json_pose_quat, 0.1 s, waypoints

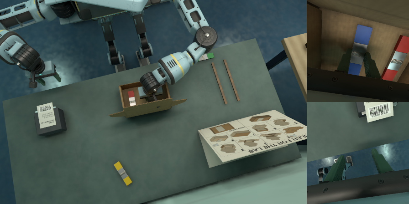R 380 -395 963, 17 0 -99, -2 -100 0, 62. L 541 36 821, 8 -2 -100, -6 -100 1, 30. Base. Camera 805 -29 1986, -20 6 -98, 26 97 1
{"right": {"position": [0.380, -0.395, 0.963], "rotation": [0.001, -0.996, 0.009, -0.085], "gripper": 0.062}, "left": {"position": [0.541, 0.036, 0.821], "rotation": [0.007, 0.999, -0.029, 0.041], "gripper": 0.030}, "base": [0.000, 0.000, 0.000]}

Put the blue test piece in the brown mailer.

{"right": {"position": [0.380, -0.395, 0.962], "rotation": [-0.002, -0.996, 0.008, -0.088]}, "left": {"position": [0.542, 0.036, 0.820], "rotation": [0.006, 0.998, -0.035, 0.044], "gripper": 0.000}, "base": [0.000, 0.001, 0.000]}
